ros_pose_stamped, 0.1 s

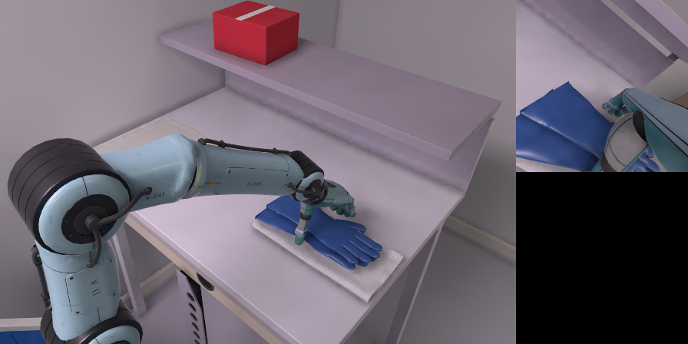R 637 357 56, 1 1 -100, 71 71 2, 114, tips 18 -21 143, 25 128 147, 5 127 148, -15 128 143, -33 119 125. Camera 457 -380 788, 3 79 -61, 100 -4 0
pose: {position: {x: 0.6367, y: 0.3574, z: 0.0563}, orientation: {x: 0.383, y: 0.924, z: 0.008, w: 0.002}}
gripper: {position: 0.1142}
thumb: {thumb_x: 0.0180, thumb_y: -0.0213, thumb_z: 0.1429}
index: {index_x: 0.0253, index_y: 0.1279, index_z: 0.1469}
middle: {middle_x: 0.0049, middle_y: 0.1266, middle_z: 0.1480}
ring: {ring_x: -0.0148, ring_y: 0.1282, ring_z: 0.1434}
little: {little_x: -0.0328, little_y: 0.1185, little_z: 0.1248}

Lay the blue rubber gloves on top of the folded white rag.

pose: {position: {x: 0.6379, y: 0.3574, z: 0.0530}, orientation: {x: 0.383, y: 0.924, z: 0.008, w: 0.003}}
thumb: {thumb_x: 0.0152, thumb_y: -0.0030, thumb_z: 0.1460}
index: {index_x: 0.0245, index_y: 0.1059, index_z: 0.1525}
middle: {middle_x: 0.0058, middle_y: 0.1153, middle_z: 0.1496}
ring: {ring_x: -0.0147, ring_y: 0.1220, ring_z: 0.1451}
little: {little_x: -0.0331, little_y: 0.1204, little_z: 0.1243}
